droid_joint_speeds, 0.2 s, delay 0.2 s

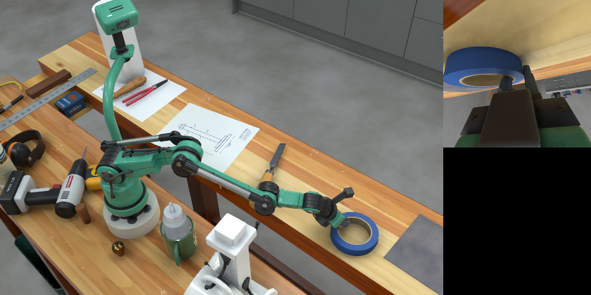R joints 16 73 119 27 66 128, 538 -75 21, 50 29 -82, -50 86 0, 19. Camera 300 -728 962, -4 71 -71, 100 -3 -9

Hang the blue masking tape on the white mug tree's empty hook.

[-0.02, -0.45, -0.26, -0.29, 0.05, 0.07, 1.00]
